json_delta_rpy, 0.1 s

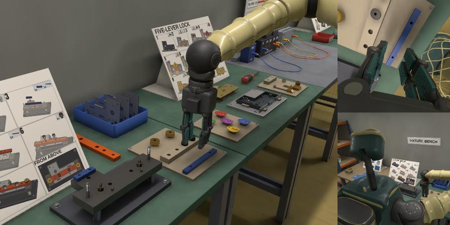R 601 -110 95, 0 0 -100, -100 -10 0, 35. Camera 186 718 594, 47 -77 -42, -84 -54 5

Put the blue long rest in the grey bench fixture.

{"arm": {"position": {"x": -3.6, "y": -5.2, "z": -10.9}, "rotation": {"roll": -0.3, "pitch": 0.3, "yaw": -2.9}}}
